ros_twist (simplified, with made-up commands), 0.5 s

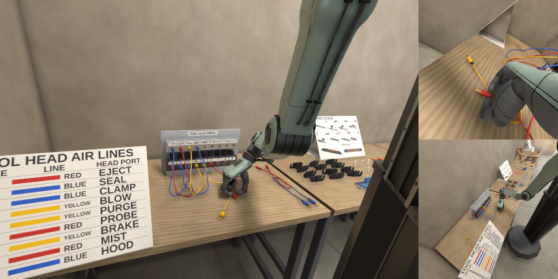R 291 -291 6, -11 12 -99, 75 66 0, 9, tips 22 36 129, 23 77 131, 8 52 90, -13 48 80. Base. Camera 104 386 491, 41 -85 -32, -89 -45 6

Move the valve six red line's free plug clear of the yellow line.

twist: {linear: {x: 0.000, y: 0.001, z: 0.062}, angular: {x: 0.00, y: 0.00, z: 0.00}}
gripper: {position: 0.009}
thumb: {thumb_x: 0.000, thumb_y: 0.000, thumb_z: 0.000}
index: {index_x: 0.000, index_y: 0.000, index_z: 0.000}
middle: {middle_x: 0.000, middle_y: 0.000, middle_z: 0.000}
ring: {ring_x: 0.000, ring_y: 0.000, ring_z: 0.000}
cmd_vel: {linear: {x: 0.000, y: 0.000}, angular: {z: 0.000}}
